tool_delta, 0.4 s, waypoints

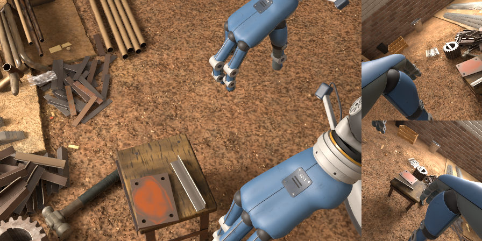R 171 869 863, 1 100 0, -91 0 -42, 121, tips 27 0 200, 42 145 200, 11 149 200, -18 64 107. L 144 828 406, 0 100 0, 91 0 42, 154, tips 26 17 196, 37 -167 198, 7 -168 200, -22 -169 194. Camera 1259, -1 78 63, 100 1 0

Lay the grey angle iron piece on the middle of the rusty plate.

R542575518500500500474t500509498i500481500m500481500r500500500 L500500500500500500500
